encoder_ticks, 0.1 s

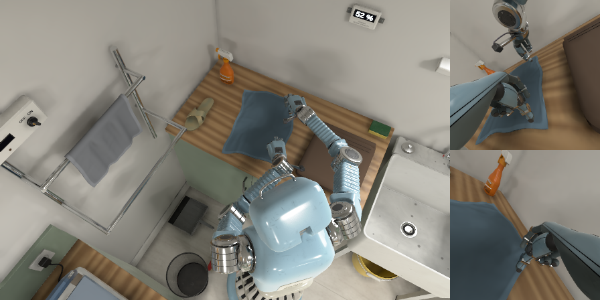R joints 51 43 -47 53 38 -35 37, 726 -318 958, 4 0 -100, 99 -13 4, 44, tips 16 59 128, 25 119 127, 6 120 128, -9 63 72, -20 61 63. L joints 36 -4 -49 88 -11 -78 49, 495 -174 958, 0 0 -100, -97 24 0, 44, tips 16 -59 128, 26 -119 127, 7 -119 127, -9 -63 72, -21 -61 63. Torso joints 518. Camera -141 201 2327, 47 -9 -88, -25 -97 -4
2628,2541,1519,2656,2479,1645,2467,44,16,59,128,25,119,127,6,120,128,-9,63,72,-20,61,63,2460,2007,1485,3053,1926,1164,2608,44,16,-59,128,26,-119,127,7,-119,127,-9,-63,72,-21,-61,63,518

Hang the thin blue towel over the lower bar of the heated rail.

2645,2493,1505,2550,2504,1703,2423,44,16,59,128,25,119,128,6,120,128,-9,63,72,-20,61,62,2487,2027,1450,2995,1948,1212,2660,44,16,-58,127,26,-119,127,7,-119,127,-10,-63,73,-20,-61,63,518
